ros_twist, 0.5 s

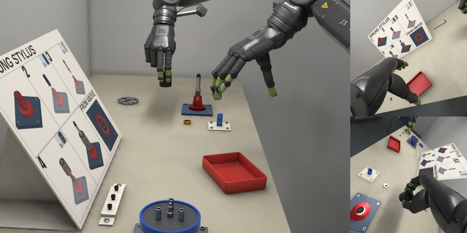R 607 -149 121, -1 0 -100, 24 97 0, 26, tips 15 26 124, 24 66 125, 6 67 125, -10 43 56, -22 42 51. L 480 194 174, 0 0 -100, -100 0 0, 96, tips 15 12 123, 21 -106 124, 4 -106 125, -13 -107 122, -28 -104 102. Base. Camera 730 1066 427, -12 -94 -33, -99 11 3

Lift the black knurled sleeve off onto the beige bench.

right_twist: {linear: {x: 0.003, y: 0.001, z: -0.124}, angular: {x: 0.00, y: 0.00, z: -0.28}}
right_gripper: {position: 0.011}
right_thumb: {thumb_x: 0.000, thumb_y: 0.000, thumb_z: 0.000}
right_index: {index_x: 0.000, index_y: 0.000, index_z: 0.000}
right_middle: {middle_x: 0.000, middle_y: 0.000, middle_z: 0.000}
right_ring: {ring_x: 0.000, ring_y: 0.000, ring_z: 0.000}
right_little: {little_x: 0.000, little_y: 0.000, little_z: 0.000}
left_twist: {linear: {x: 0.000, y: 0.000, z: 0.000}, angular: {x: 0.00, y: 0.00, z: 0.00}}
left_gripper: {position: 0.096}
left_thumb: {thumb_x: 0.000, thumb_y: 0.000, thumb_z: 0.000}
left_index: {index_x: 0.000, index_y: 0.000, index_z: 0.000}
left_middle: {middle_x: 0.000, middle_y: 0.000, middle_z: 0.000}
left_ring: {ring_x: 0.000, ring_y: 0.000, ring_z: 0.000}
left_little: {little_x: 0.000, little_y: 0.000, little_z: 0.000}
cmd_vel: {linear: {x: 0.000, y: 0.000}, angular: {z: 0.000}}
